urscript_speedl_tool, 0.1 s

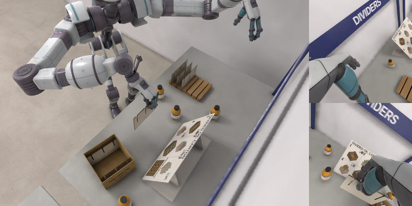R -18 944 654, 4 100 -3, 77 -6 -63, 0, tips 22 47 153, 34 66 154, 9 67 154. L 492 773 1023, 0 100 0, -46 0 89, 119, tips 21 14 152, 30 -130 154, 6 -130 154. Base. Camera 1213, 1 82 57, 100 -1 0

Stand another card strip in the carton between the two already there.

speedl(in_tool([-0.240, -0.010, -0.002, 0.00, 0.00, 0.04]), a=5) # right
rq_move(255) # right
set_thumb([0.000, 0.000, 0.000]) # right
set_index([0.000, 0.000, 0.000]) # right
set_middle([0.000, 0.000, 0.000]) # right
speedl(in_tool([0.000, 0.000, 0.000, 0.00, 0.00, 0.00]), a=5) # left
rq_move(0) # left
set_thumb([0.000, 0.000, 0.000]) # left
set_index([0.000, 0.000, 0.000]) # left
set_middle([0.000, 0.000, 0.000]) # left
set_base([0.000, 0.000, 0.00])
